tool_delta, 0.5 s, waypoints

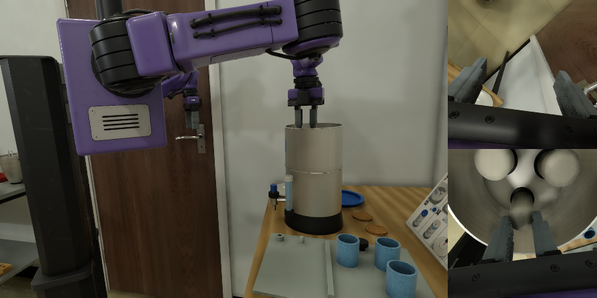R 240 91 759, 0 100 1, 88 0 -48, 29. L -141 85 1109, 0 100 0, -37 0 93, 94. Base. Camera 398, -1 17 98, 100 6 0

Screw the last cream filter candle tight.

R501499507499500656499 L499501501500500500500 B500500500
